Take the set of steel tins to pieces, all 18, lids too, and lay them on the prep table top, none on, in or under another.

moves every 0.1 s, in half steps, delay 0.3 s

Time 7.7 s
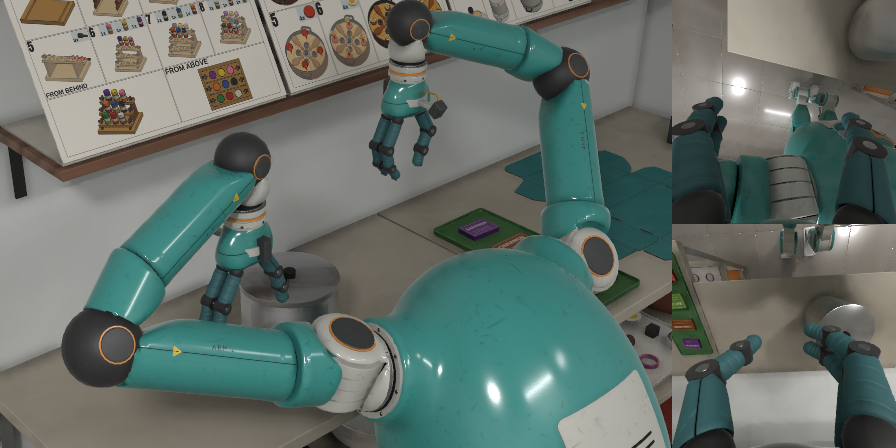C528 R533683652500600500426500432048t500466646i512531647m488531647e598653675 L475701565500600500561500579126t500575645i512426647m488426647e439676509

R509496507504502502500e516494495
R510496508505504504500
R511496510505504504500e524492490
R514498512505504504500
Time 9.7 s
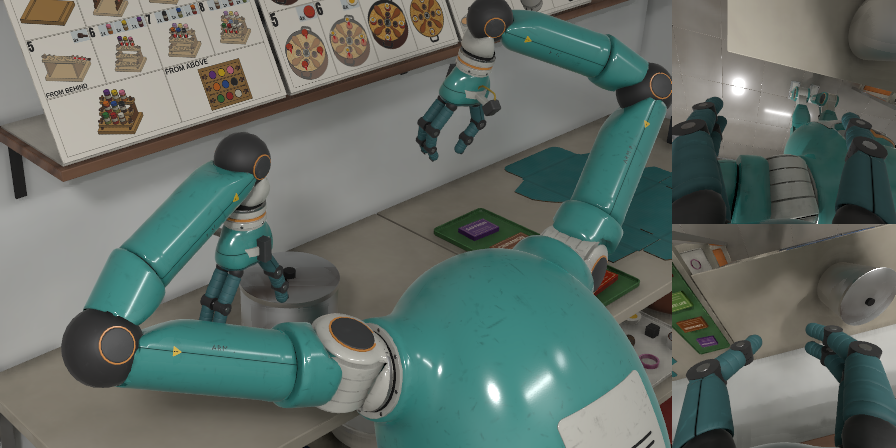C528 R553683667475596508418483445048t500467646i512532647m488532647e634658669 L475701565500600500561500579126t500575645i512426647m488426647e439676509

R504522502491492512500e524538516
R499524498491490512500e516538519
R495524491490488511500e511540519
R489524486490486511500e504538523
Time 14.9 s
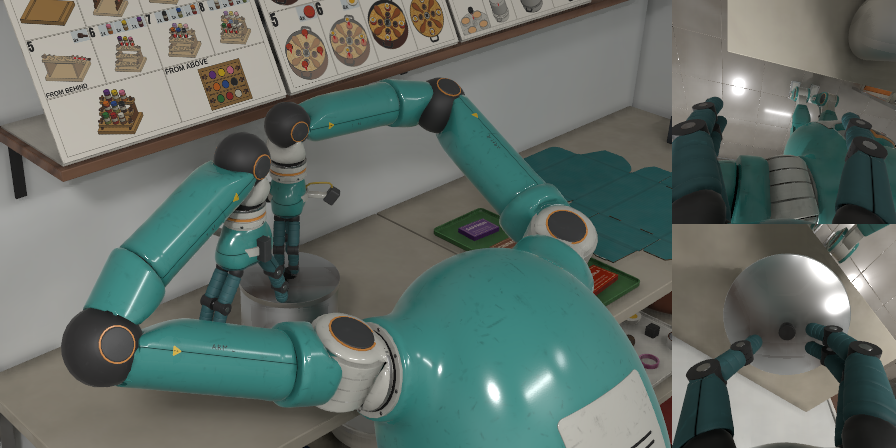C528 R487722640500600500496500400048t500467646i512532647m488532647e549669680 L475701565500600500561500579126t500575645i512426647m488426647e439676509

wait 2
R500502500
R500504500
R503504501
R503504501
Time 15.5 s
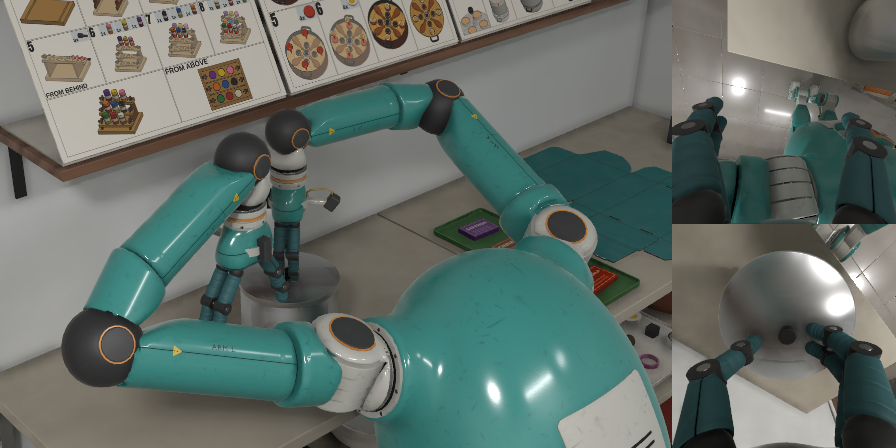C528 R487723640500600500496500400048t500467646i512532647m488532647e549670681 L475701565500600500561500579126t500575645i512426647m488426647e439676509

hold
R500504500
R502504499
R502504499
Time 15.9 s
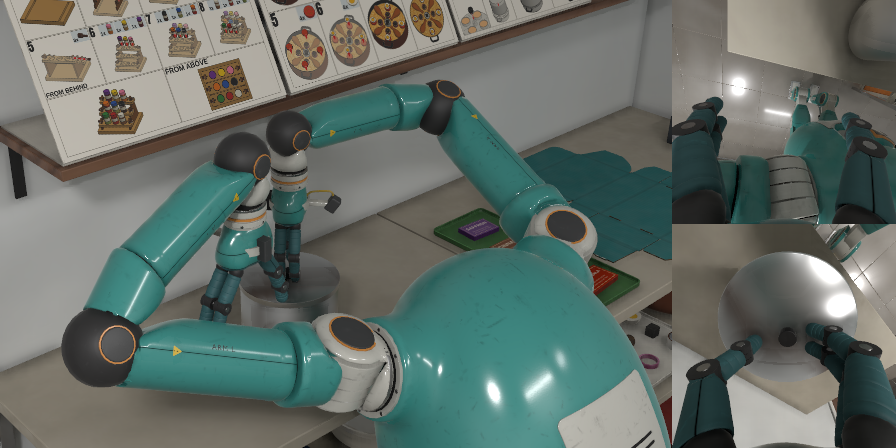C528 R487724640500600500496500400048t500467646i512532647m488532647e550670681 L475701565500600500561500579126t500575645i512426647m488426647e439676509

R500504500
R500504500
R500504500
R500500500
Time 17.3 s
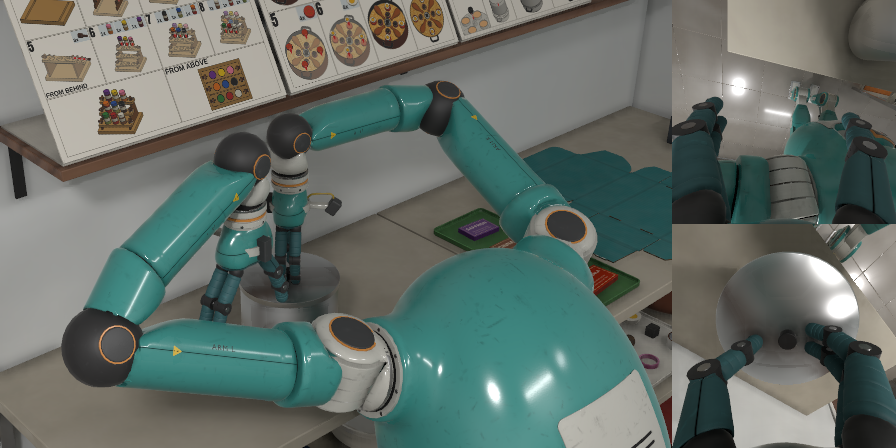C528 R487725640500600500496500400042t500470646i512529647m488529647e550671681 L475701565500600500561500579126t500575645i512426647m488426647e439676509

Rt500505500i500495500m500495500
Rt500505500i500495500m500495500
Rt500505500i500495500m500495500
Rt500505500i500495500m500495500
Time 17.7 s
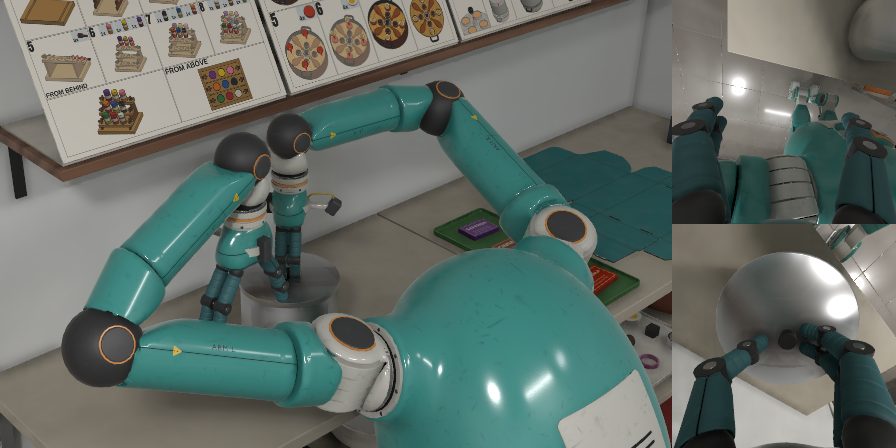C528 R487725640500600500496500400031t500475646i512524647m488523647e550671681 L475701565500600500561500579126t500575645i512426647m488426647e439676509

Rt500505500i500495500m500495500
Rt500505500i500494500m500494500
Rt500505500i500494500m500499500
Rt500505500i500494500
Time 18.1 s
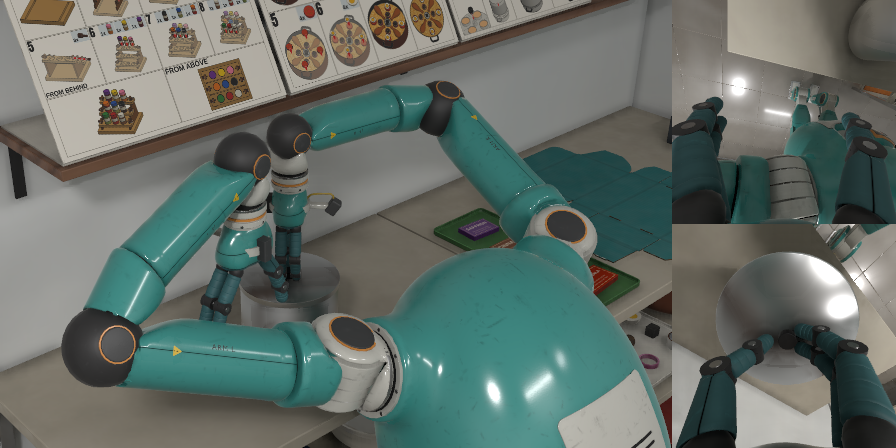C528 R487725640500600500496500400020t500481646i512518647m488519647e550671681 L475701565500600500561500579126t500575645i512426647m488426647e439676509

Rt500502499i500498499m500497499
Rt500513494i500489495m500486495
Rt500524487i500480490m500477490
Rt500523488i500480491m500479491
Rt500521489i500482492
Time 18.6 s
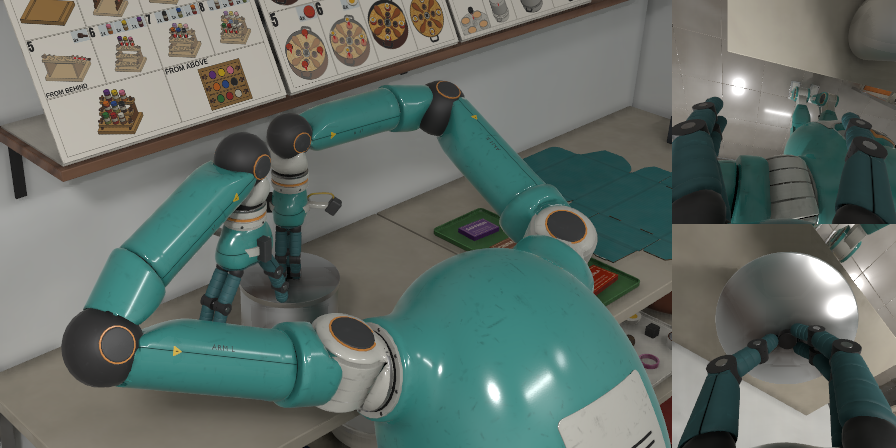C528 R487725640500600500496500400014t500485645i512515647m488517647e550671681 L475701565500600500561500579126t500575645i512426647m488426647e439676509

Rt500521489i500482492
Rt500522489i500481492
Rt500522488m500479491
R500498500t500523488m500478491
R500496500i500480491
R500492500t500524487m500477490
R500490500t500527484i500477489m500475488
R500486500t500528483i500476488m500474487
R500482500
R498484501t500521487i500479489m500477489
R501508502t500509496i500486494m500484493
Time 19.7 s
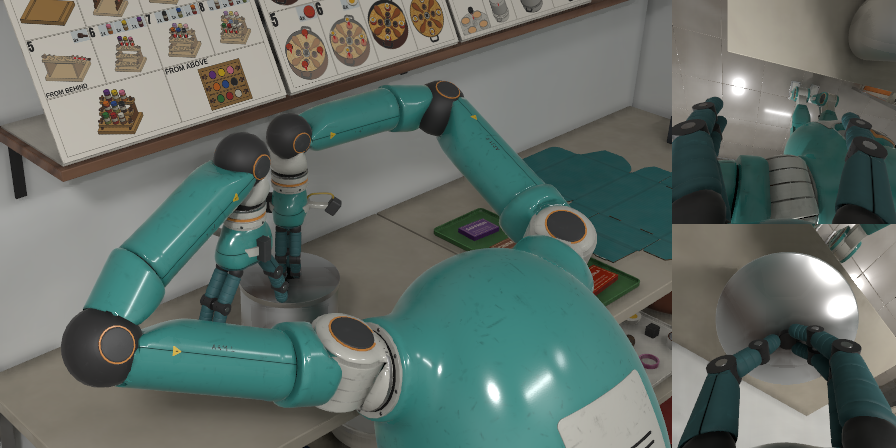C528 R487725640500600500496500400010t500488644i512513646m488516647e550670681 L475701565500600500561500579126t500575645i512426647m488426647e439676509

Rt500510495i500486493
Rm500486493
Rt500512493i500485492m500485492
hold
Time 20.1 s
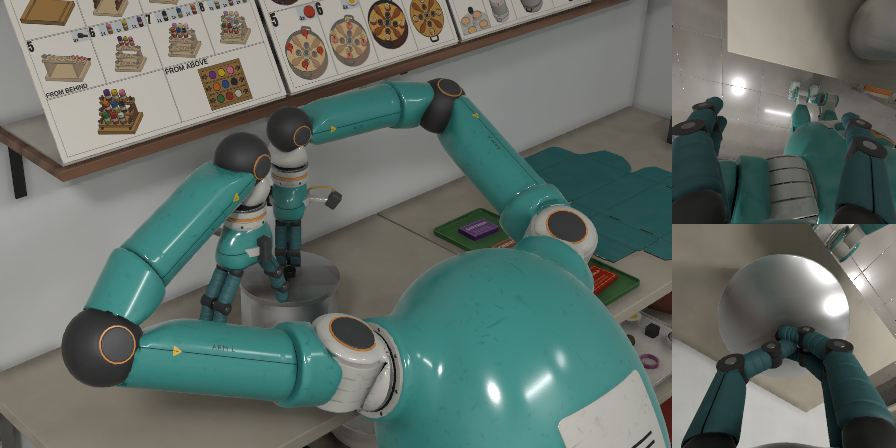C528 R487723640499600500496500400000t500504636i512502642m488503642e550670681 L475701565500600500561500579126t500575645i512426647m488426647e439676509

Rt500512493
R498502504497500499500t500510494i500487493m500487493
R497498506495500499500t500497502i500499499m500498499
R495496508491500501500t500480507i500514503m500513503
R494494506490500499500t500474508i500520504m500518504
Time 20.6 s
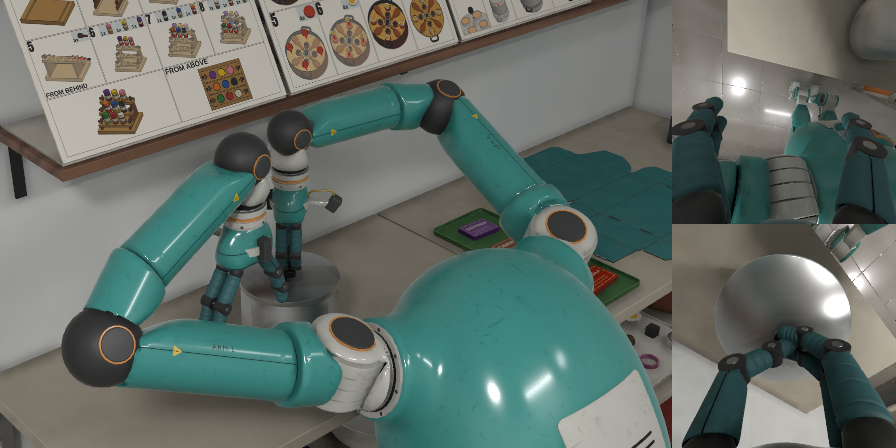C528 R487723640500600499496499400000t500504637i512501643m488503643e550670681 L475701565500600500561500579126t500575645i512426647m488426647e439676509

R496496505493500500500t500475508m500517503
R498498501
hold
hold
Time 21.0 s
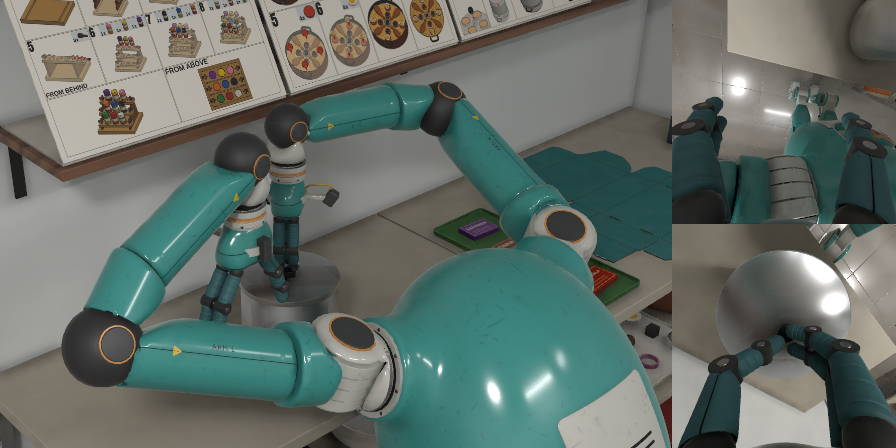C528 R486722641500600493495493400017t500483644i512517646m488517646e550672682 L475701565500600500561500579126t500575645i512426647m488426647e439676509

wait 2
R502502499
R506502499
R508504498
R506506499
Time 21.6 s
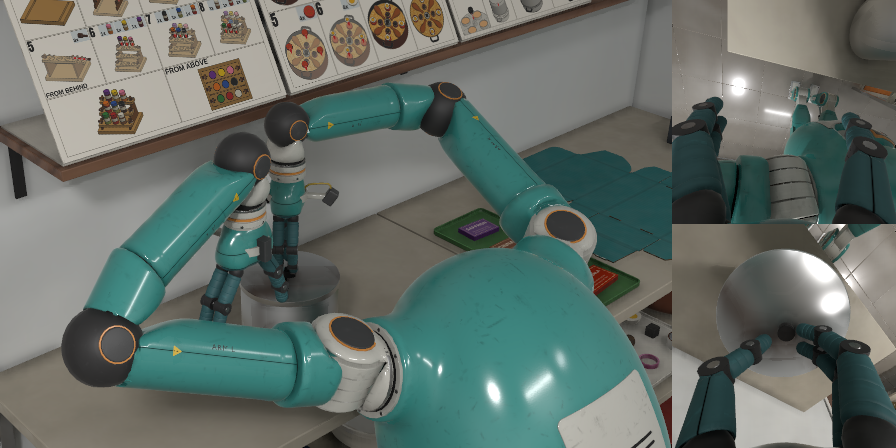C528 R486722641500600493496493400027t500477646i512521647m488522647e551672682 L475701565500600500561500579126t500575645i512426647m488426647e439676509

R502506499
R500506500
R500506500
R500506500
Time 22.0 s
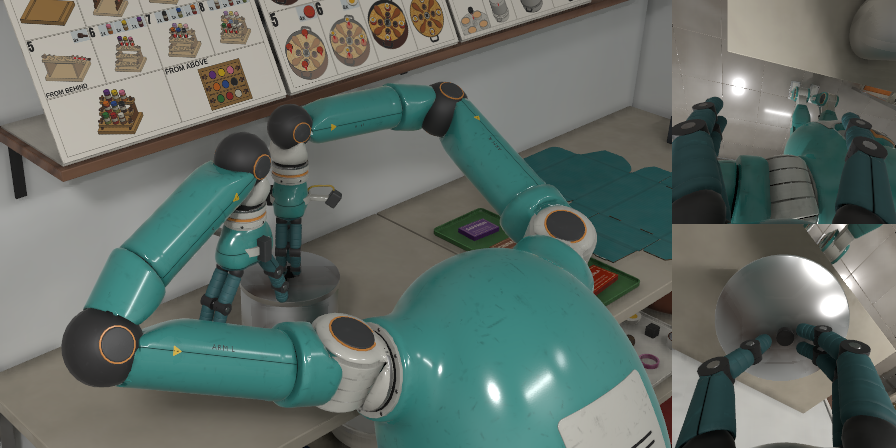C528 R488723641500600493496493400027t500477646i512521647m488522647e551672683 L475701565500600500561500579126t500575645i512426647m488426647e439676509

R500506500
hold
R500500500
hold
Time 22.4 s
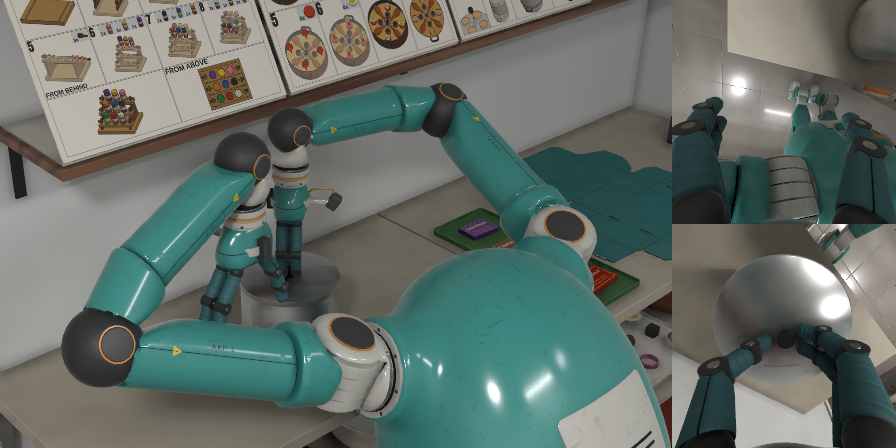C528 R488725641500600493495493400027t500477646i512521647m488522647e551673683 L475701565500600500561500579126t500575645i512426647m488426647e439676509

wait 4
Rt500502500i500498500m500498500
Rt500505500i500495500m500495500
hold
Rt500505500i500494500m500495500
Rt500505500i500494500m500495500
Rt500505500i500494500m500494500
Rt500501500i500494500m500500499
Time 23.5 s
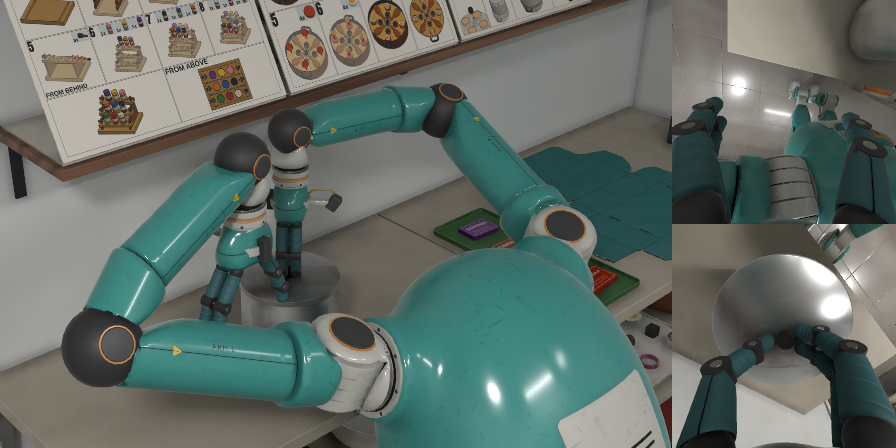C528 R488725641500600493496493400019t500482646i512518647m488518647e551673683 L475701565500600500561500579126t500575645i512426647m488426647e439676509

R500502500t500502499i500498499m500497499
Rt500508496i500495497m500493497
R500504500t500514494i500492496m500489496
Rt500512495m500490497
Rm500490497
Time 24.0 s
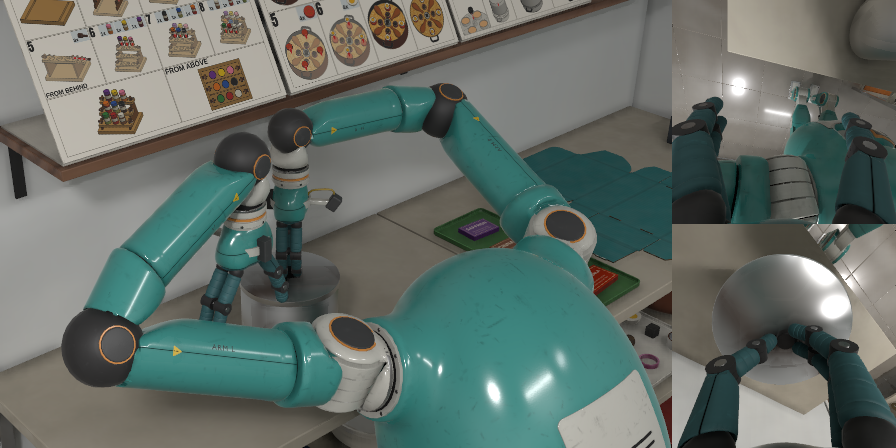C528 R488725641500600493496493400014t500483646i512513647m488516647e551673683 L475701565500600500561500579126t500575645i512426647m488426647e439676509

Rt500513495i500492497m500489496
R500504500t500514494i500491496m500488495
Rt500515493i500490496m500487495
Rt500515494
Ri500491497
hold
hold
hold
R500502500
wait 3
R500500500
R500498500
R500496500
R500494500
R500492500
R499490498
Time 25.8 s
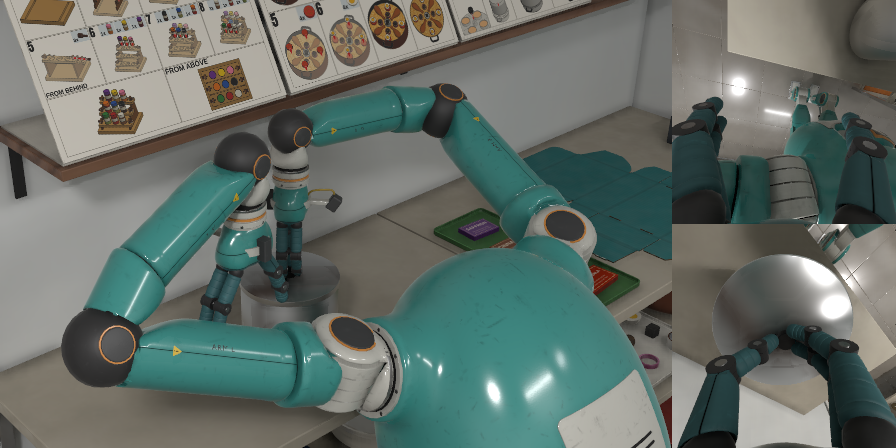C528 R488725641500600493496493400011t500486645i512511646m488515647e551673683 L475701565500600500561500579126t500575645i512426647m488426647e439676509

R499494498t500508497i500496498m500490497
R498494501i500495498m500491497
R498490501t500506498
R498486501t500507496i500494497m500490496
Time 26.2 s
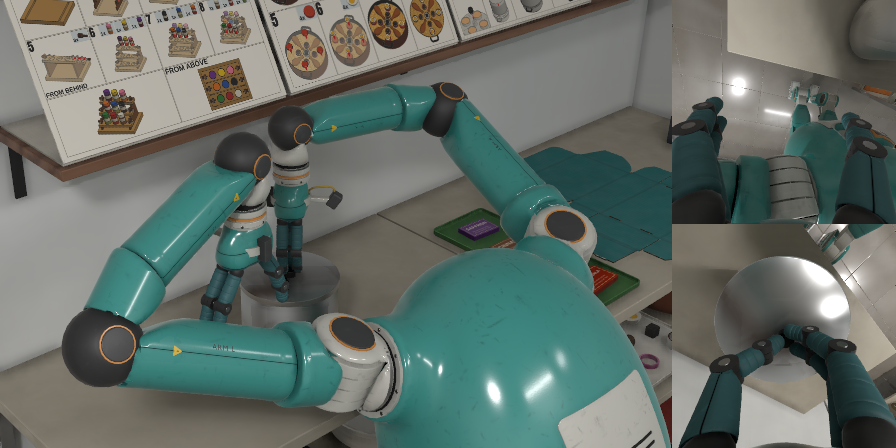C528 R488723641500600493496493400002t500492643i512508645m488513646e551672683 L475701565500600500561500579126t500575645i512426647m488426647e439676509

R500486500
R500490500t500506497i500494498m500494498
R500490500t500492504i500505503m500506503
R500504500t500496504i500501503m500502503
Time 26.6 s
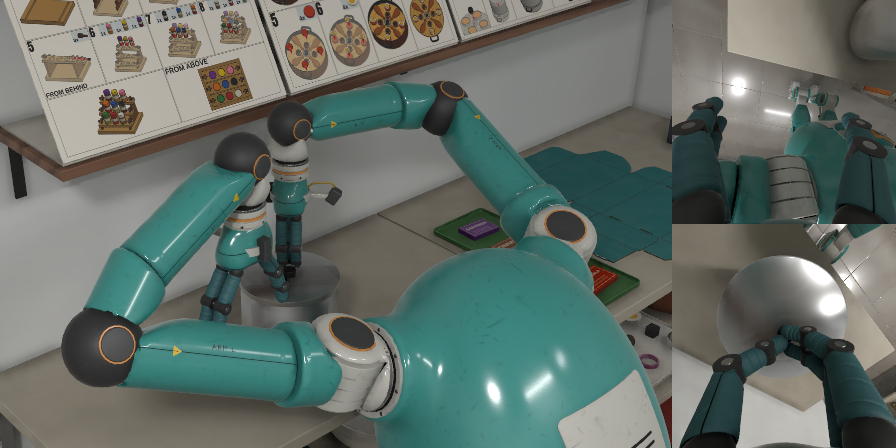C528 R487721641500600493496493400000t500496641i512505644m488506644e551671683 L475701565500600500561500579126t500575645i512426647m488426647e439676509

Rt500497504i500500503m500501503
Rt500501502i500497501m500498501
Rt500503501m500496500
Rt500505498i500495498m500495498
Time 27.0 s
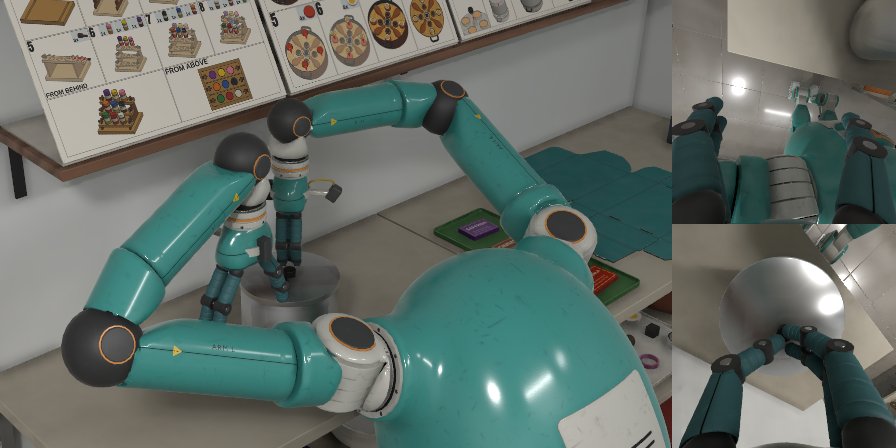C528 R487721641500600493496493400000t500492645i512506647m488508646e551671683 L475701565500600500561500579126t500575645i512426647m488426647e439676509

Ri500497498m500497498
R500502500t500495499i500505499m500506500
Rt500485501i500515501m500515501
R500504500t500482501i500519501m500518501
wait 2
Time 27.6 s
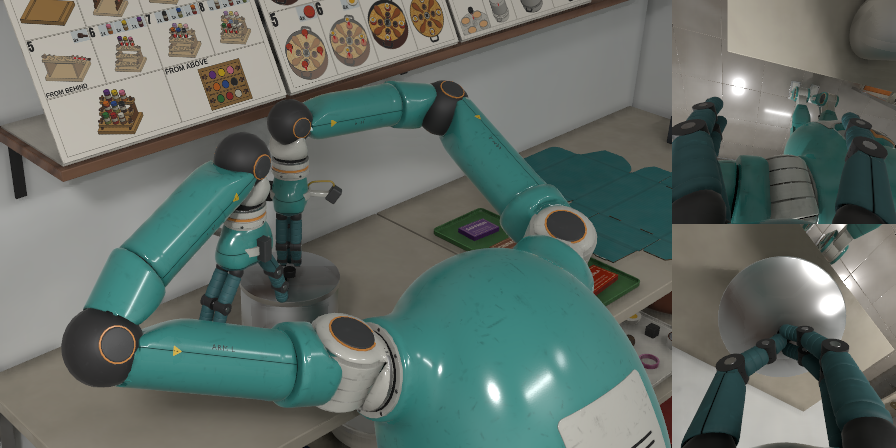C528 R487721641500600493496493400000t500493644i512505646m488507646e551671683 L475701565500600500561500579126t500575645i512426647m488426647e439676509

R502502499
hold
R500500500
hold
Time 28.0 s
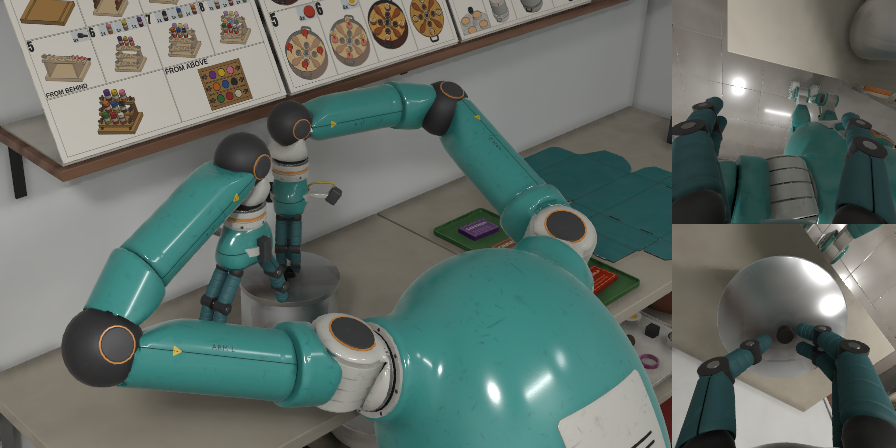C528 R487722641500600493496493400029t500476646i512522647m488522646e551671683 L475701565500600500561500579126t500575645i512426647m488426647e439676509

hold
R497504502
R495508503
R497510502
R498510501
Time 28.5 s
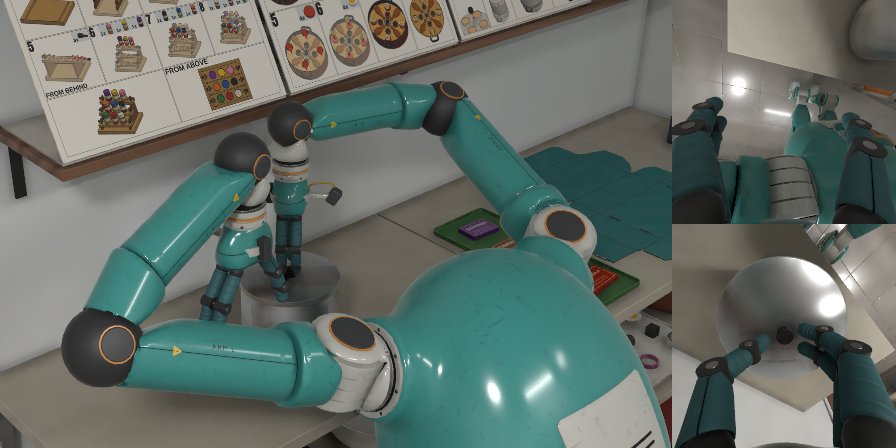C528 R487722641500600493496493400030t500476646i512523647m488523647e551672683 L475701565500600500561500579126t500575645i512426647m488426647e439676509

R500508500
R500506500
R500506500
hold
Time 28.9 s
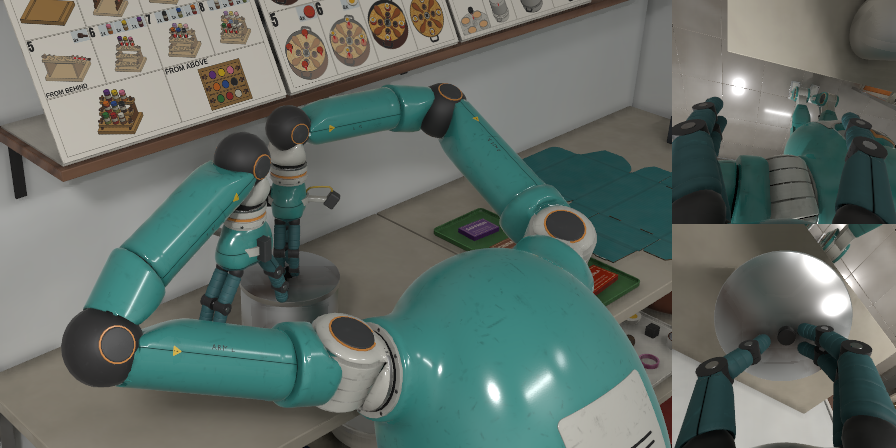C528 R487724641500600493496493400030t500476646i512523647m488523647e551673683 L475701565500600500561500579126t500575645i512426647m488426647e439676509

R500502500
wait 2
Rt500505500i500494500m500495500
hold
Ri500494500
Rt500505500i500494500m500495500
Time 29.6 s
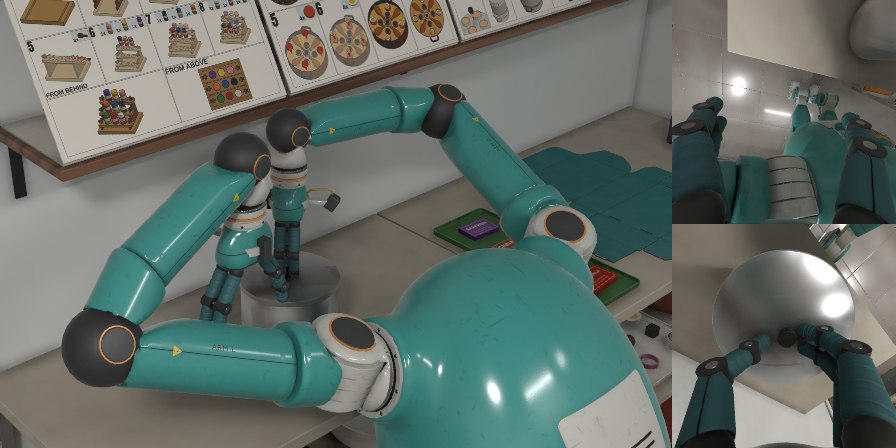C528 R487725641500600493496493400030t500476645i512523647m488523647e551673683 L475701565500600500561500579126t500575645i512426647m488426647e439676509

Rt500505500i500499499m500495500
R500504500t500505500m500495500
R500504500t500505500i500500499m500495500
Rt500505500m500500499
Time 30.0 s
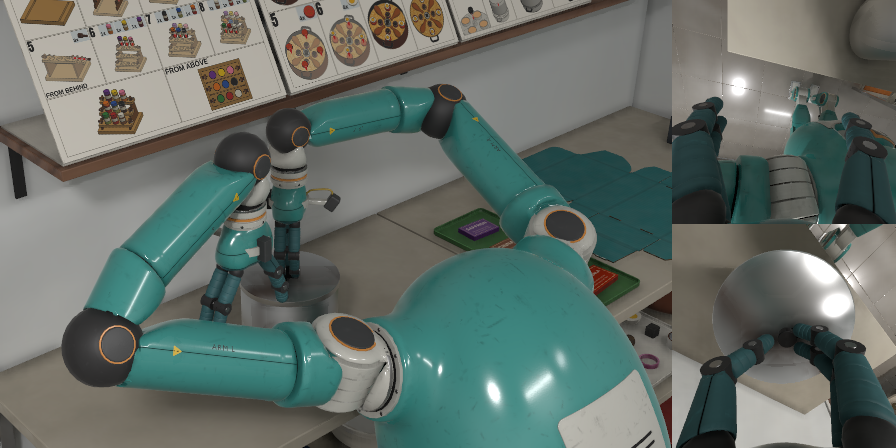C528 R487725641500600493496493400019t500481646i512517647m488517647e551673683 L475701565500600500561500579126t500575645i512426647m488426647e439676509

Rt500506499m500500499
Rt500506498i500496499m500494498
Rt500515493i500488496m500485495
Rt500523487i500481492m500478491
Rt500526485i500479491m500477490
hold
Rt500525486
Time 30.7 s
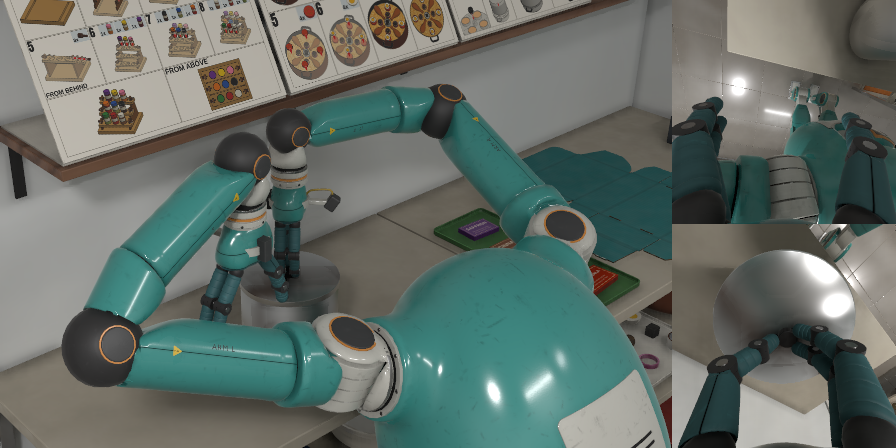C528 R487725641500600493496493400011t500487645i512515646m488514646e551673683 L475701565500600500561500579126t500575645i512426647m488426647e439676509

hold
hold
R502500499
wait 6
R500498500
R500496500
hold
hold
hold
Rt500524487i500483493m500480491
Rt500519490i500485494m500484493
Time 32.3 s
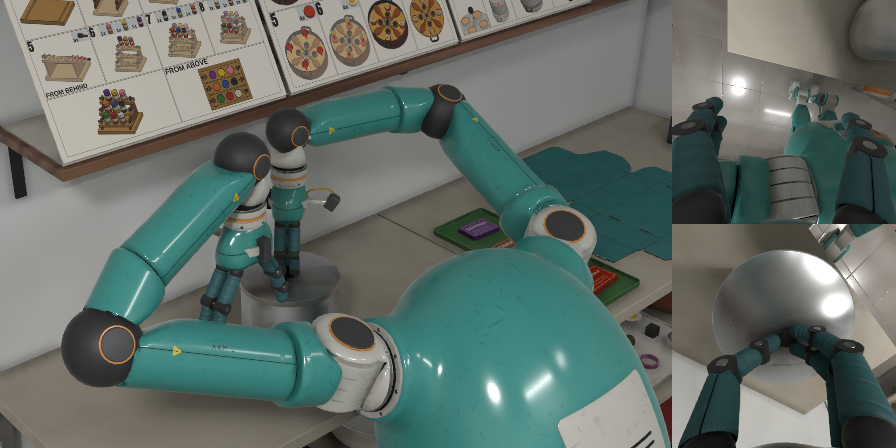C528 R487725641500600493496493400009t500487645i512514645m488513646e551673683 L475701565500600500561500579126t500575645i512426647m488426647e439676509

R502504499
hold
Rt500516492i500484493m500483492
hold
R502502499t500517490i500483492m500482491
hold
hold
R502500499
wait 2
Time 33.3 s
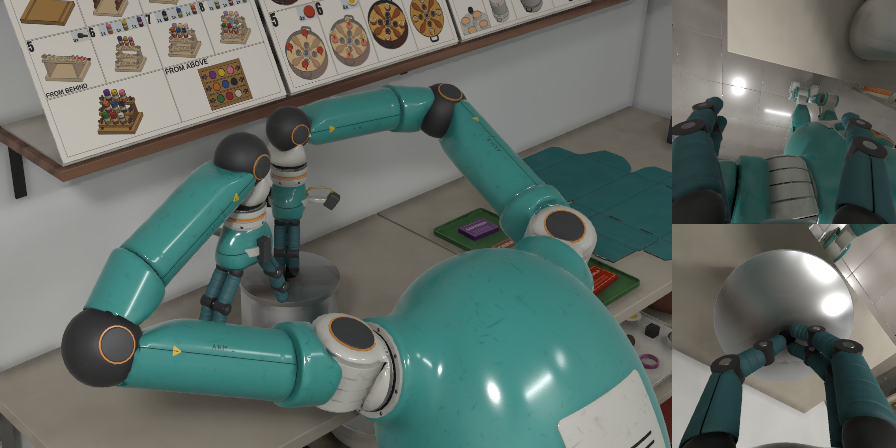C528 R487724641500600493496493400002t500494642i512514646m488511646e551672683 L475701565500600500561500579126t500575645i512426647m488426647e439676509

hold
hold
R502498499
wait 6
R502496499
hold
hold
hold
hold
hold
R502494499
hold
R502492499
hold
hold
hold
hold
hold
R502490499
hold
hold
hold
hold
hold
R502488499
R502486499
hold
hold
hold
hold
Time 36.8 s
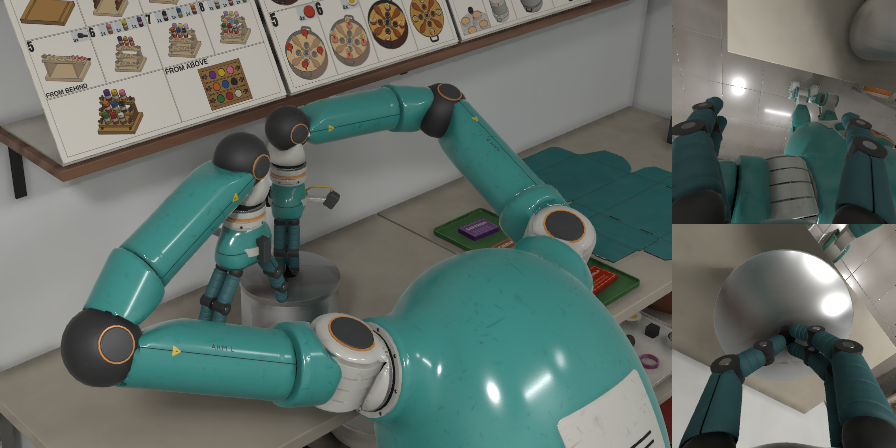C528 R487722641500600493496493400002t500493642i512514646m488511646e551672683 L475701565500600500561500579126t500575645i512426647m488426647e439676509

hold
hold
R500488500
R503474501
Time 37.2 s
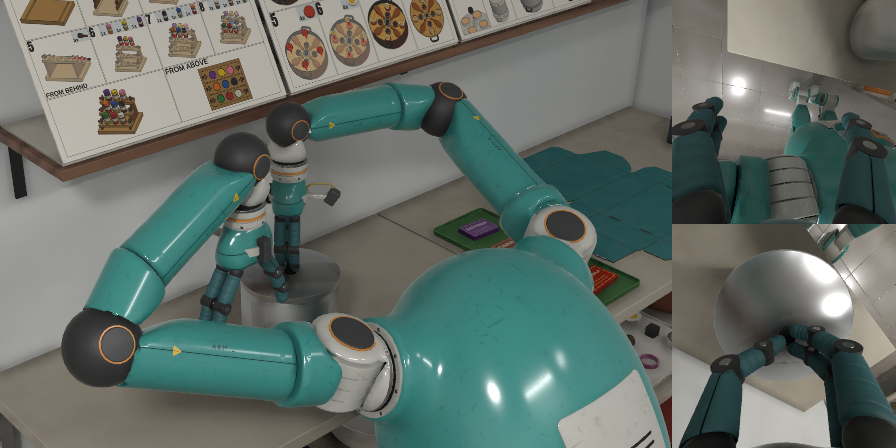C528 R487722641500600493496493400002t500493642i512514646m488511646e551672683 L475701565500600500561500579126t500575645i512426647m488426647e439676509

R508462505
R516462516
R532474530
R546492543
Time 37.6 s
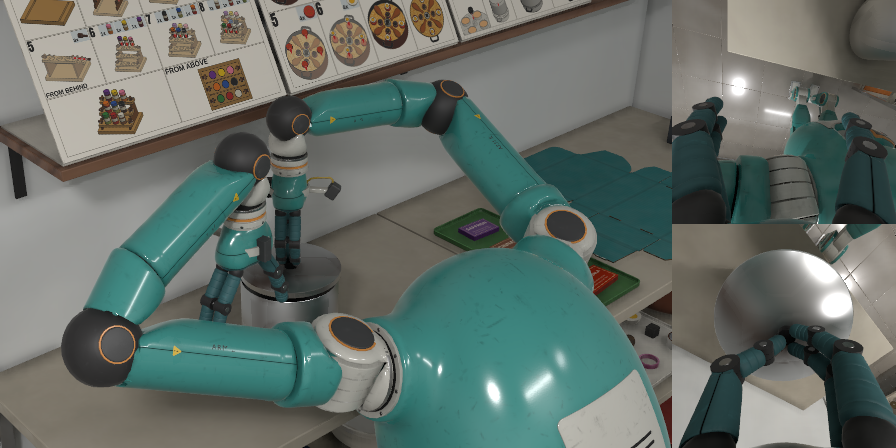C528 R488718641500600493495493400002t500493642i512514646m488511646e552670682 L475701565500600500561500579126t500575645i512426647m488426647e439676509

R552502548
R552502548
R552502548
R552502548
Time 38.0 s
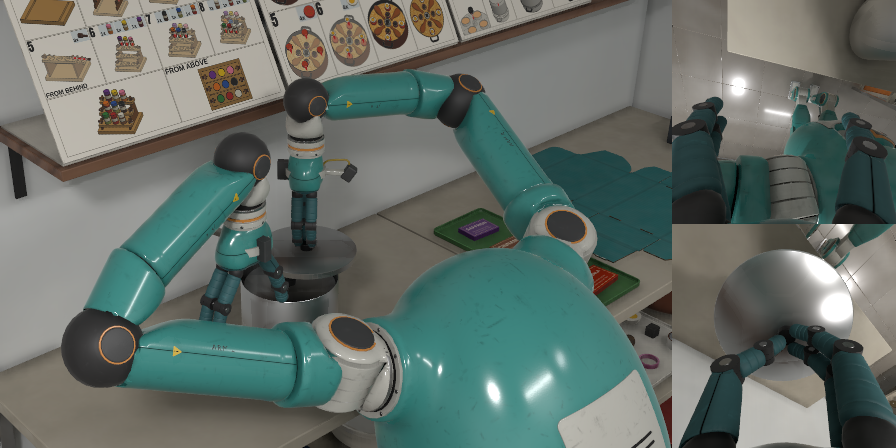C528 R496715650499600493496493400002t500493642i512514646m488511646e562670688 L475701565500600500561500579126t500575645i512426647m488426647e439676509

R550502549
R551502551
R550500549
R549502548
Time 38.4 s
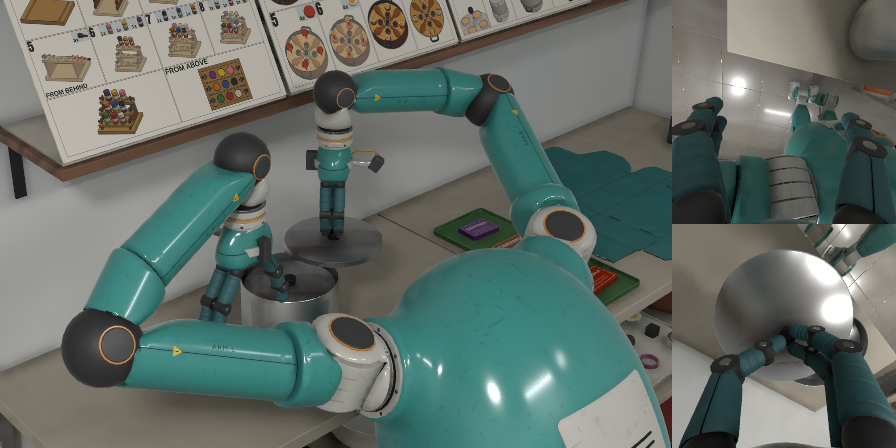C528 R508715661499600493496493400002t500493642i512514646m488511646e575672693 L475701565500600500561500579126t500575645i512426647m488426647e439676509

R549508548e562506507
R547512549
R543518549
R539526551
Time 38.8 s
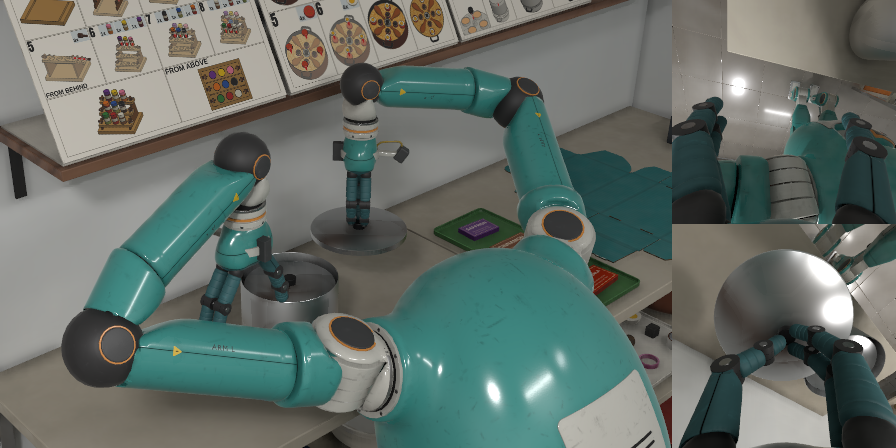C528 R519716671499600493495493400002t500493642i512514646m488511646e589674696 L475701565500600500561500579126t500575645i512426647m488426647e439676509

R536534549
R530538547
R525544546
R522548545
